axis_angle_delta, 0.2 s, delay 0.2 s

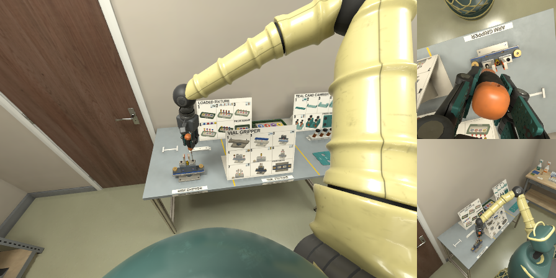R 620 -55 287, 1 0 -100, 63 78 0, 30. Camera 130 -21 751, 71 -18 -68, -24 -97 0

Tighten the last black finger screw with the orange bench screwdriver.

position: 0.2 0.0 -0.5; rotation: 0.02 0.02 -1.00 10.7; gripper: 2.1
